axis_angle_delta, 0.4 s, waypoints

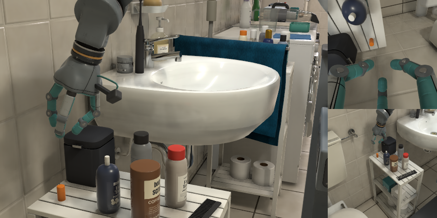R 256 -595 850, 8 -34 -94, 75 -60 28, 34, tips 0 -25 147, 22 12 146, -22 13 147. Camera 884 -137 1125, -89 -34 -30, -36 93 1

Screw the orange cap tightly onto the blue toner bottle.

position: -3.1 -2.0 -4.0; rotation: 0.35 -0.26 -0.90 20.3; gripper: 3.5; thumb: 0.0 0.0 0.0; index: 0.0 0.0 0.0; middle: -0.1 0.0 0.0
